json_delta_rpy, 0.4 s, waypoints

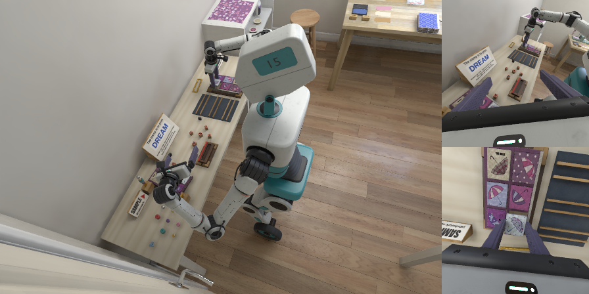R 530 -379 58, 5 -5 -100, -3 100 -5, 51. L 378 250 256, 30 -83 -47, -82 -47 31, 128. Base. Camera -103 641 1181, 30 -44 -85, -91 -39 -12

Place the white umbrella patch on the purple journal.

{"right": {"position": {"x": 0.5, "y": 0.0, "z": -3.9}, "rotation": {"roll": -0.3, "pitch": -0.2, "yaw": 0.2}, "grip": 0.35}, "left": {"position": {"x": -0.1, "y": 0.1, "z": 0.0}}, "base": {"forward": -0.2, "left": 0.1, "turn_left": 0.0}}
